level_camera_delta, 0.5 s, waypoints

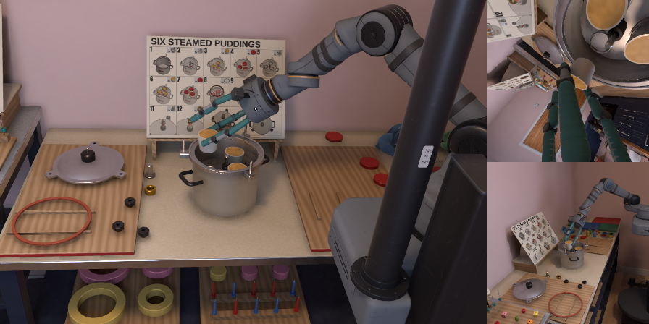R -58 648 1160, -78 62 12, 61 79 -9, 63. Base. Camera 864, 4 54 84, 100 -7 0

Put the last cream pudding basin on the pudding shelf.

R499525498500500500496 B500500500
